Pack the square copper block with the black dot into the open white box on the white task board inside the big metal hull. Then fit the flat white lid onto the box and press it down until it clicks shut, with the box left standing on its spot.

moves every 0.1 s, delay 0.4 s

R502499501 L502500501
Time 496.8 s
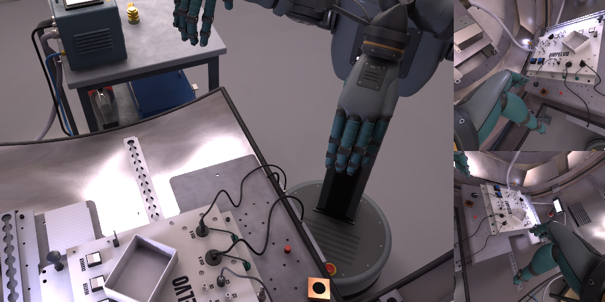C549 R496619428500600500459500409096t515488623i521606624m504606625r487607622l472604602e483621486 L548639377500600500541500591096t515512623i521394624m504394625r487393622l472396602e622610385

hold
Ri501500500r500489501l500498501
Ri502500500m501500500r500458494l502476507
Rm502500500r502436467l506446496
Rr503448447l507438468
Ri501500500r502476456l504462454
Rl502488462
Rl500500484
Ri500498501r500501495l501500494
Rt500506501i500491501m500494500 L509498499
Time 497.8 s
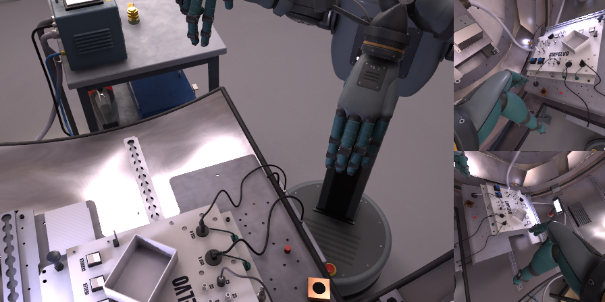C549 R496619428500600500459500409096t515488623i523606624m506606625r489543592l477551598e483621486 L548639377500600500541500591096t515512623i521394624m504394625r487393622l472396602e622610385

Rt500511501i500486501m500488500 L520495498
R505502495t500511501i500488500m500488500 L534492497
R510507486500498500500t500513500i500490499m500488500e501497497 L546490495
R516512476500497501500t500512500i500496500m500489500e501496493 L553488494
R521515468499497501500t500506500i500495500m500495500 L555488493e549500508
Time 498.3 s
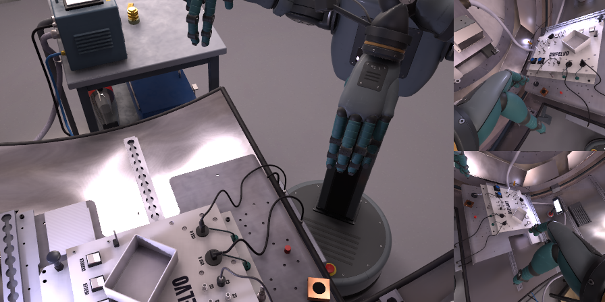C549 R496619428500600500459500409096t515489623i524602625m506605625r490540567l479539560e483621486 L549639377500600500541500591096t515512623i521394624m504394625r487393622l472396602e623610385

R524518462499496500500t500504500m501495500 L553488493e548501512
R524520460499495500500t500509500i500494500m500497500r500500499 L553488494
R524520460499495500500t500502500i500499500m500498500r500499500 L549489495
R524520460499496500500t500509500i500495500m500496500r500500499 L542491496
R524519461499496500500t500497500i500501500m501500500r501500500 L532493497
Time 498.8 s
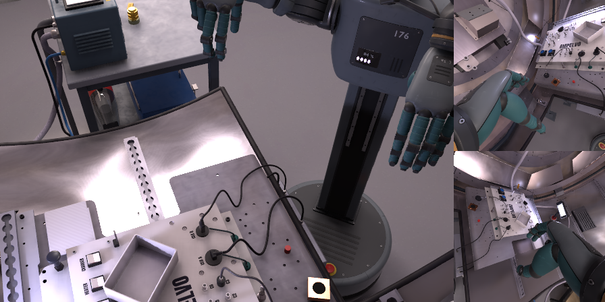C549 R502624418500600500462500408065t515507624i523587625m506587625r490540566l479539559e484619482 L573633373499600500541500591096t515512623i521394624m504394625r487393622l472396602e646611386

R524519461499496500500r500501500 L523495498
R524520460499496500500m500502500r500500501 L513497500
R523520460499495500500 L505498501
R523519461498495500500i500501500
R523519461498496500500e517501469
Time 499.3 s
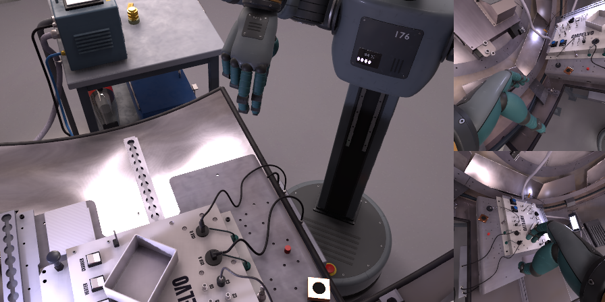C549 R517636393500600499471499404055t515513624i523582625m507583625r490540566l479539559e487618462 L599628370499600500541500591096t515512623i521394624m504394625r487393622l472396602e666616392

R523519461499496500500r500500499e520502468
R523519461499496500500
R523520461498496501500
R523520461498495501500
R520525464499496500500
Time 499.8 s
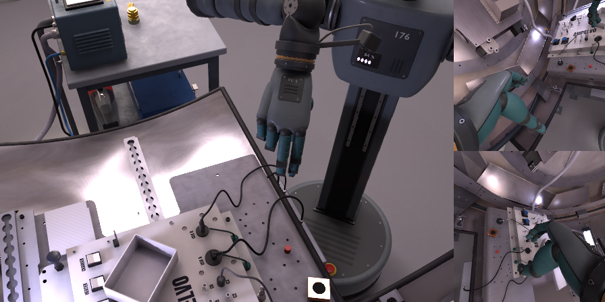C549 R528646372500600499479499402060t515510624i524584625m506585625r490540567l479539559e494619448 L601627370500600500541500591096t515512623i521394624m504394625r487393622l472396602e667616392

R517531470499497500500
R512533478498498500500
R507533487499498500500
R502527495499499500500
R500519499
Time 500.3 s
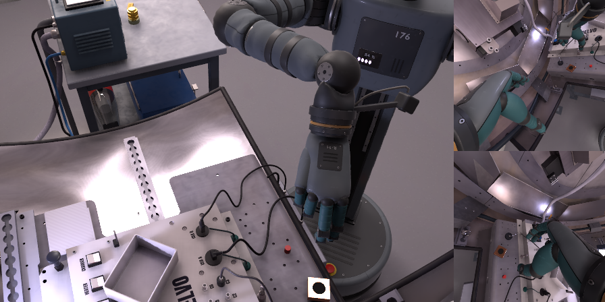C549 R542660349499600498487498401060t515510624i524584625m506585625r490540566l479539559e509626429 L601627369500600500541500591096t515512623i521394624m504394625r487393622l472396602e667616392

R499511501
hold
hold
hold
hold
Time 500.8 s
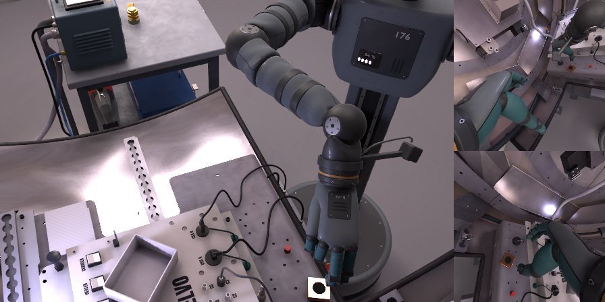C549 R545674343499600497490497401060t515510624i524584625m506585625r490540566l479539559e511632426 L601627370500600500541500591096t515512623i521394624m504394625r487393622l472396602e667616392

hold
R499499503 L499499503
hold
R499499503
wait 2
R500509502
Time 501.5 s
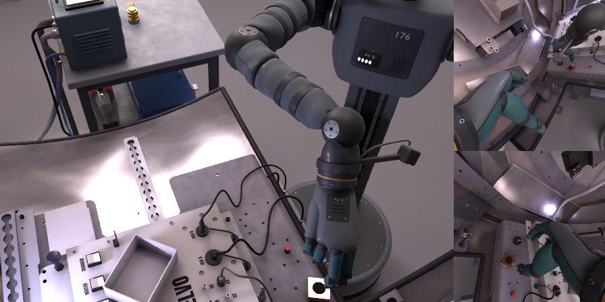C549 R545675343499600497490497401060t515510624i524584625m506585625r490540566l479539559e510632426 L601627370500600501541500591096t515512623i521394624m504394625r487393622l472396602e667616392

R499520503
R498531503
R498537503500501499500
R499539503
R499537502
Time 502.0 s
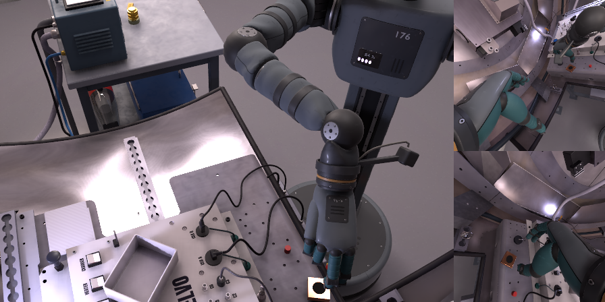C549 R545678344499600497490497401060t515510624i524584625m506585625r490540566l479539559e510633426 L601627370500600500541500591096t515512623i521394624m504394625r487393622l472396602e667616392

R500531502
R500523502
R500516502
R500511502
hold
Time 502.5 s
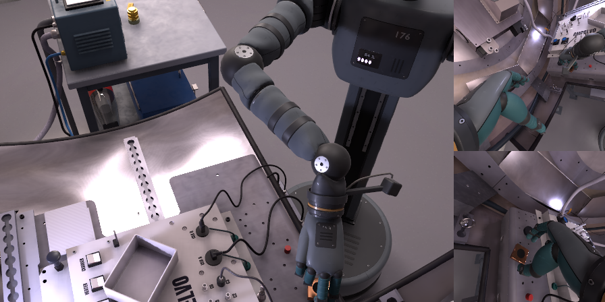C549 R544698344500600497489497401060t515510624i524584625m506585625r490540566l479539559e509643426 L601627370500600501541500591096t515512623i521394624m504394625r487393622l472396602e667616392

hold
hold
Rt500506500i500494500m500494500
Rt500511500i500489500m500489500
R499500501t500512500i500488500m500488500
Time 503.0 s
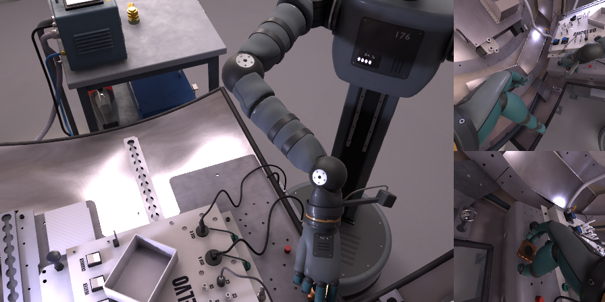C549 R545705344500600497489497401060t515510624i524584625m506585625r490540566l479539559e509647426 L601627370500600501541500591096t515512623i521394624m504394625r487393622l472396602e667616392

Rt500511500i500488500m500488500
Rt500510500i500495500m500495500
Rt500499500i500499500m500499500
Rt501516496i499493498m500493497r500500499l500501499
Rt503532489i498484495m499484493r500500497l500500498
Rt505543482i498478493m499479491l501500497
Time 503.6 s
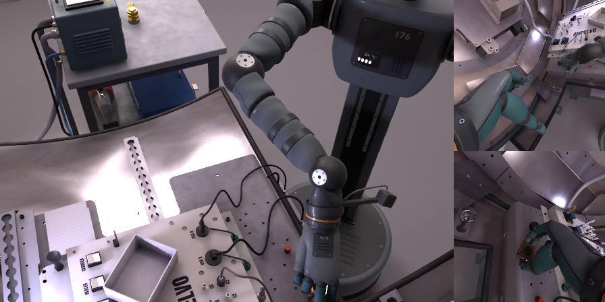C549 R544705344500600497489497401037t515520625i524572626m506572626r490540566l479539559e509647426 L601627370500600500541500591096t515512623i521394624m504394625r487393622l472396602e667616392

Rr500500497l501500497
Rt505543482i498477493m499478492r500500497
Rm499478491r500500497l500500498
Rr500500497l500500498
hold
Rt505542482r500501497l500501498
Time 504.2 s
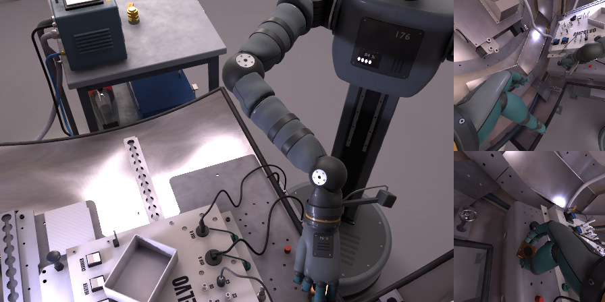C549 R544705344500600497489497401033t515522624i524571625m507571625r490540562l479539556e509647426 L601627370500600501541500591096t515512623i521394624m504394625r487393622l472396602e667616392

Rt505541483i496478493m498479492
hold
R499494502t504540484i497479494r499501498l500501499
R497485502
R495471501499502500500
R492460502499504500500i498478493r500502499l500501499
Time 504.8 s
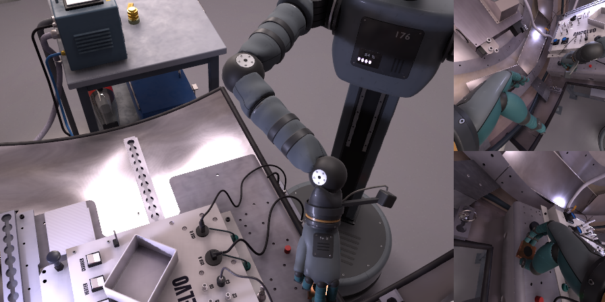C549 R544705344500600497489497401033t515522624i524571625m506571625r490541558l479540552e510647426 L601627370500600501541500591096t515512623i521394624m504394625r487393622l472396602e667616392

R489455502500507500500t504539484m500480492
R486456502500510500500i498479493
R486459502500511500500t504538485
R486466502500510500500
R490473502500508500500
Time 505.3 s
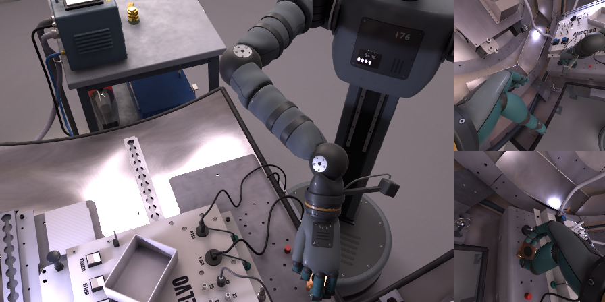C549 R542691344499600497484497401034t515522624i524571625m506571625r490542556l478542551e508639427 L601627370500600501541500591096t515512623i521394624m504394625r487393622l472396602e667616392

R493481502500506500500
R496488502
R498495502500501500500
hold
hold
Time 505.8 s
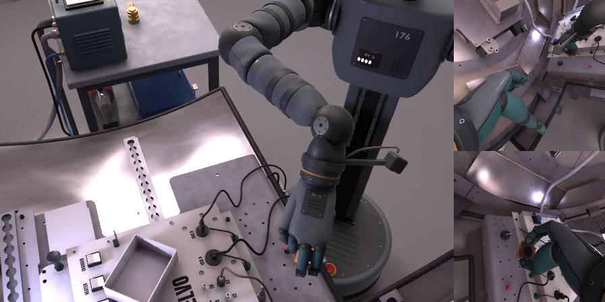C549 R535674345499600497468497405034t515522624i524570625m506571625r490543556l478542551e508631428 L601627370500600501541500591096t515512623i521394624m504394625r487393622l472396602e667616392

R489499502500503500500
R477499503499506500500
R464499503499509500500
R456500503500511500500
R452500504500513501500
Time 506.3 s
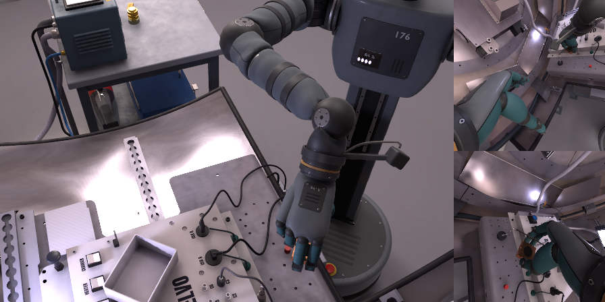C549 R534671345499600497465497406034t515522624i524570625m506571625r490543556l478542551e509629428 L601627370500600501541500591096t515512623i521394624m504394625r487393622l472396602e667616392

R451499504499513501500
R450499504499513500500
R450499504500513500500
R451499504500514501500
R452499504499513501500
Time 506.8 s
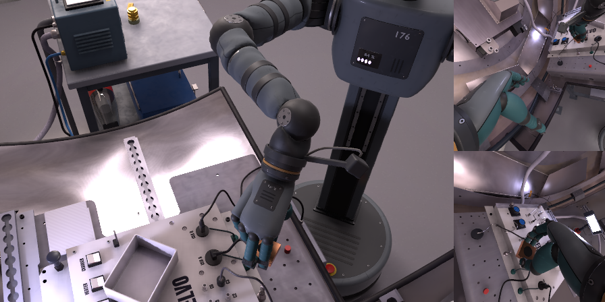C549 R515672345498600497449496414034t515522624i524570625m506571625r490543556l478542551e503630432 L601627370500600500541500591096t515512623i521394624m504394625r487393622l472396602e667616392

R452502503499512501500
R454505503499511501500
R463509503500508501500
R471511503500505501500
R481511503
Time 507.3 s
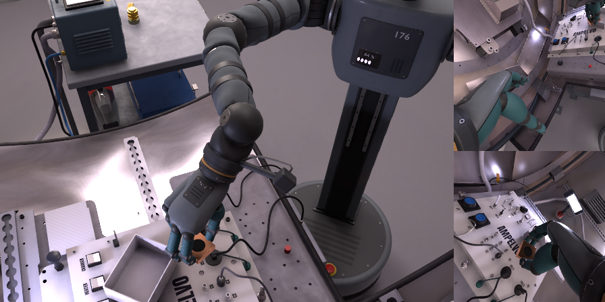C549 R487671347497600497429496429034t515522624i524570625m506570625r490543556l478542551e501631434 L601627370500600500541500591096t515512623i521394624m504394625r487393622l472396602e667616392

R488509503499501500500
R495505503
hold
R501498502500500501500
L500500501
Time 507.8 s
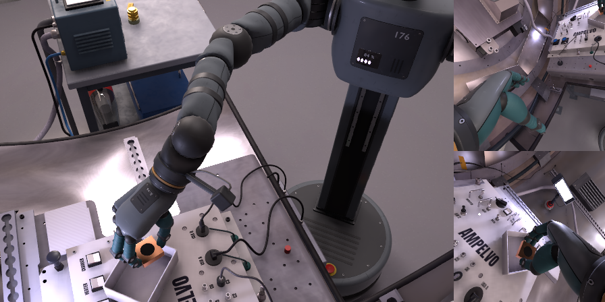C549 R468677347496600497421495439034t515522624i524570625m506570625r490543556l478542551e504635431 L601627370500600500541500591096t515512623i521394624m504394625r487393622l472396602e667616393

hold
R502499503
hold
R501506502
R501517500
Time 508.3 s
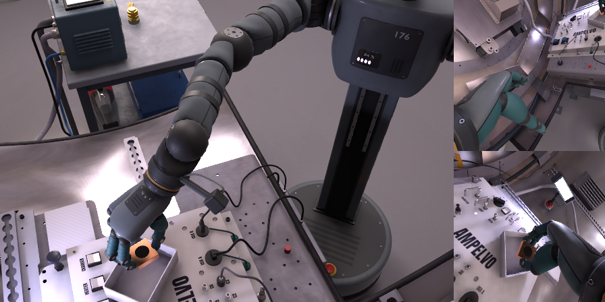C549 R466678347496600497420495440034t515522624i524570625m506570625r490543556l478542551e504636430 L601627370500600500541500591096t515512623i521394624m504394625r487393622l472396602e667616393

R501525500
R501527501
R501523503
R501516503
R501508503
